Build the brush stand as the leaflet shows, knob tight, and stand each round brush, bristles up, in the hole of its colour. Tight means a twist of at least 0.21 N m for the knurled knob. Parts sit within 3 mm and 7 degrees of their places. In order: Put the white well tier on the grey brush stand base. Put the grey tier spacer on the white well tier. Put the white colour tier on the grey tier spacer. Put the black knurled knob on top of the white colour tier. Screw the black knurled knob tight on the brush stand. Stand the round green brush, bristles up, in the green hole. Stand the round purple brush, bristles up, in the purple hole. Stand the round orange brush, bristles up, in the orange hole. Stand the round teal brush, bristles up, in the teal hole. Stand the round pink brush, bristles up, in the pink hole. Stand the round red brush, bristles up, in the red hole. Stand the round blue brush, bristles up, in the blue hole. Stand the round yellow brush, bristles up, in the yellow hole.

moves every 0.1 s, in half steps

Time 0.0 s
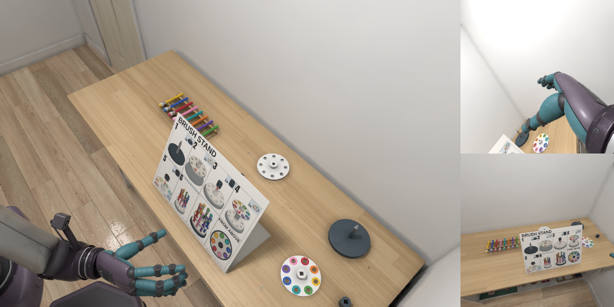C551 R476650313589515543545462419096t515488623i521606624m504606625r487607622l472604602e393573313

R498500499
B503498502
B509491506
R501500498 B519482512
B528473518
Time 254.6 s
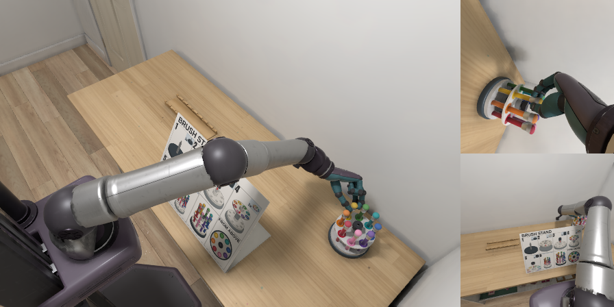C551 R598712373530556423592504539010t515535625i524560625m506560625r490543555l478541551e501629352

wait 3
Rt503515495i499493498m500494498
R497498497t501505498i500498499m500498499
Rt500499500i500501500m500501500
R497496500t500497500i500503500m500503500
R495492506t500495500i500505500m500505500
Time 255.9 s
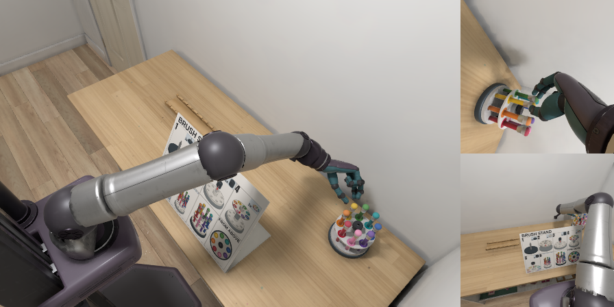C551 R596707379538559428589498545022t515528625i524565625m506565625r490541563l478540556e499625353

R493444541539450475500r500500502l500500502
R496450533545440477500r500500502e479436421
R497454526548430485500r500500502l501500501e483452394
R493456528550418502500l501500501e489482352
R489452530545410521500r500499501e491506330
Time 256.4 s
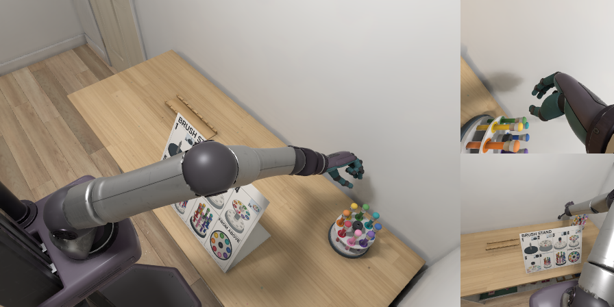C551 R597698388567569471562471573022t515528625i524565625m506565625r490541566l479540559e496614337

R482448529530412542500l500499501
R474446533509424556500
R460450540483446566500e474446569
R447452547460470565500e464430649
R432458548441500550500e443422691
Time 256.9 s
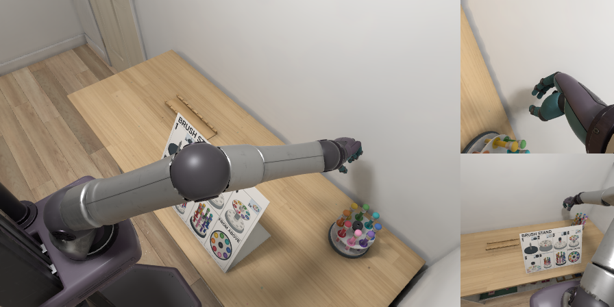C551 R590691397543590493535490593022t515528625i524565625m506565625r490540566l478539559e492608332

R425462542430526528500e420426706
R422468532436544499500
R427474523446552474500
R429480517457552457500e363470698
R435484514469548446500e354498693
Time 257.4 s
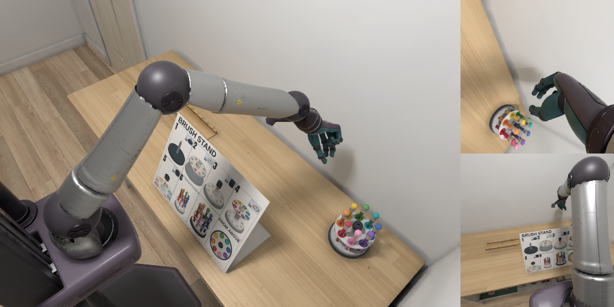C551 R576687401536578449561522577022t515528625i524565625m506565625r490540566l478539559e474596370

R437490511478544438500e346532692
R444492509488534439500e350560682
R454492506493526445500
R468490505497516459500
R480492502
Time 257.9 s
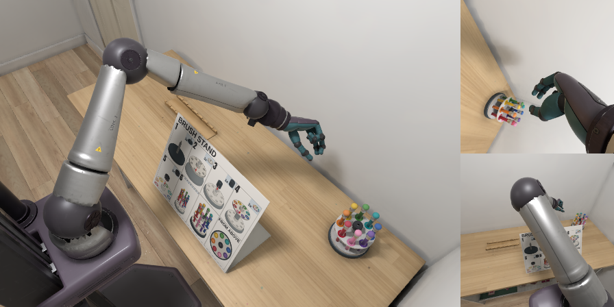C551 R567685402548560435579503561022t515528625i524565625m506565625r490540566l478539559e448605402

hold
R497498497
hold
hold
hold
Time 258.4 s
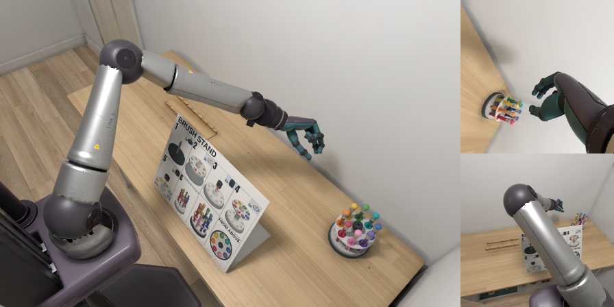C551 R567685403549558435580500560022t515528625i524565625m506565625r490540566l478539559e444608407

hold
R501500496
R502500494
hold
hold
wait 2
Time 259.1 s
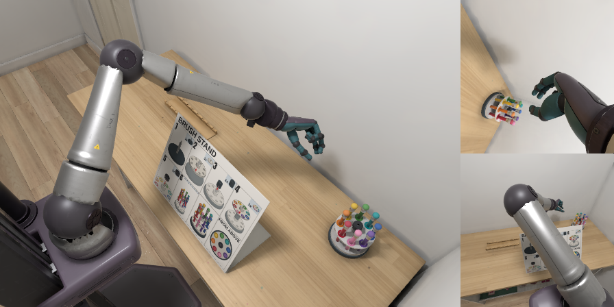C551 R567685402549558435580500560022t515528625i524565625m506565625r490540566l478539559e445608407

hold
hold
hold
hold
hold
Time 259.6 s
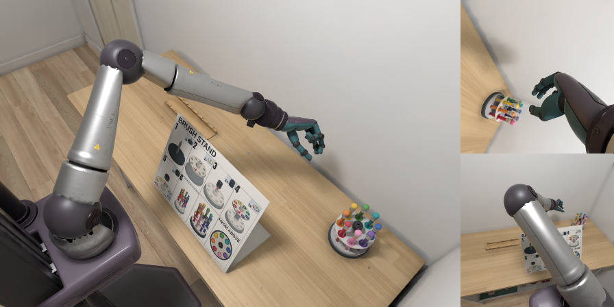C551 R567685402549558435580500560022t515528625i524565625m506565625r490540566l478539559e445608407

done
